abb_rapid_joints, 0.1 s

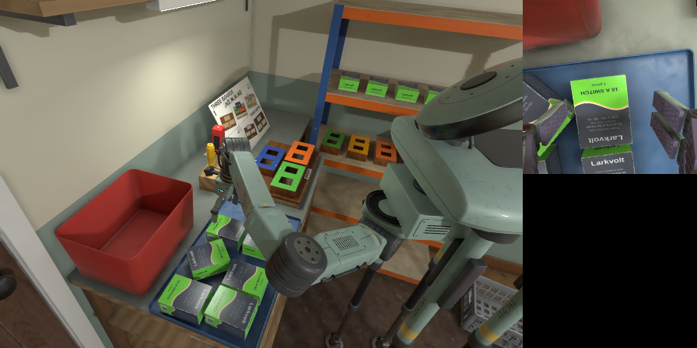R joints -43 110 77 111 74 88 -45, 676 -142 115, 16 -6 -99, -45 -90 -2, 96. Torso joints 617. Base. Camera 588 548 788, -3 -80 -60, -100 -1 6
MoveAbsJ [-42.7,109.6,76.7,111.3,74.3,88.5,-45.1], vmax, fine, tool0;
g_MoveTo 96.0;
Set_torso [617.3];
Set_base [0.0,0.0,0.0];

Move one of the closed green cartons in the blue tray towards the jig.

MoveAbsJ [-44.3,105.5,77.4,113.2,78.5,88.7,-51.7], vmax, fine, tool0;
Set_torso [618.1];
Set_base [0.0,0.1,0.0];
